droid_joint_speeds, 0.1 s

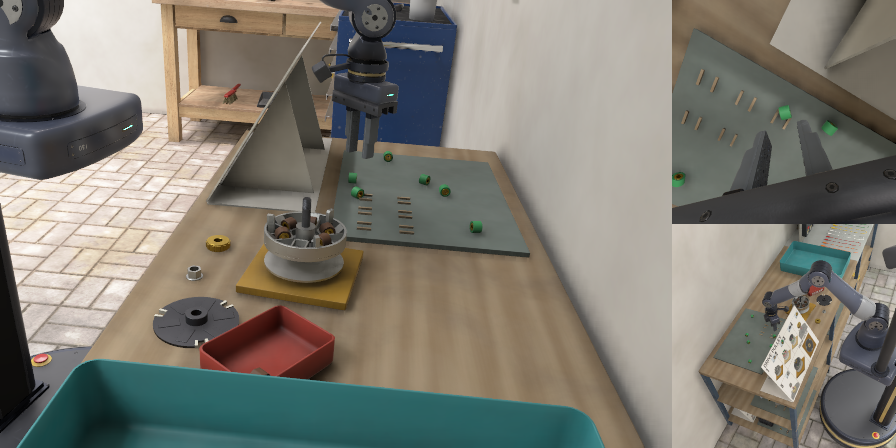R joints -20 57 68 0 55 141, 575 187 106, 0 0 -100, -86 52 0, 30. Torso joints 587. Base. Camera 796 -797 445, -22 87 -44, 96 28 7

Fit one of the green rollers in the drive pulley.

[-0.01, 0.01, -0.01, 0.00, 0.00, 0.01, 0.73, 0.000, 0.000, 0.000, 0.00]
